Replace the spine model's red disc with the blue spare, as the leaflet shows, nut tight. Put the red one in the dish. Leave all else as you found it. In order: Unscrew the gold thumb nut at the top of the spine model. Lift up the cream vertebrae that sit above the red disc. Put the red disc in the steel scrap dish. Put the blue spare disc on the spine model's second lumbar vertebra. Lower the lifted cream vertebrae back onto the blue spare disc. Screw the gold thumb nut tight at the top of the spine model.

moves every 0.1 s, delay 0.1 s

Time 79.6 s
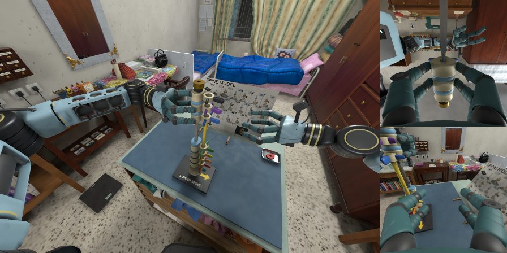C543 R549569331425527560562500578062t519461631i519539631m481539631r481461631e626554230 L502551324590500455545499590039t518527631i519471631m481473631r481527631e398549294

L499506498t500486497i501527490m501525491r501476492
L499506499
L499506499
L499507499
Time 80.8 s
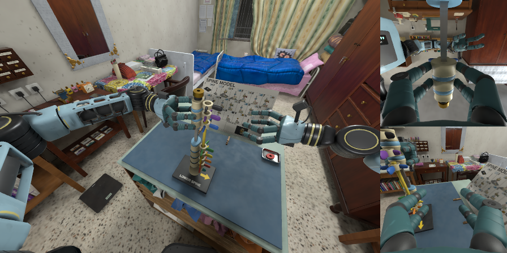C543 R549569331425527560562500578062t519461631i519539631m481539631r481461631e626554230 L502557324590500455545499590039t518528631i519472630m481473631r481527631e398551295

L499524499
L499526499e502506502
L499525499e504506503
L500522500
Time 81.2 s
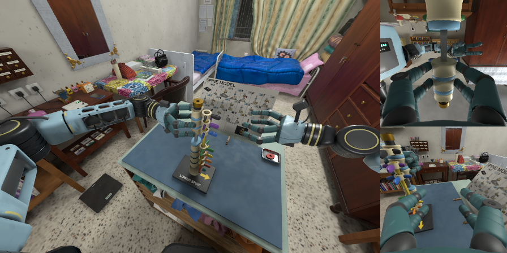C543 R549569331425527560562500578062t519461631i519539631m481539631r481461631e626554230 L502565324590499455545499590039t518528631i519472630m481473631r481527631e398554295

L500518500
L499516499
L499514499
L499513499
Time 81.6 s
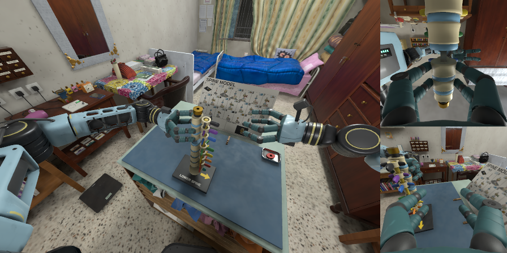C543 R549568331425527560562500578062t519461631i519539631m481539631r481461631e626554230 L502571324590499455545499590039t518528631i519472630m481473631r481527631e399555296

L499511500
L499509499
L499506499
L499504499
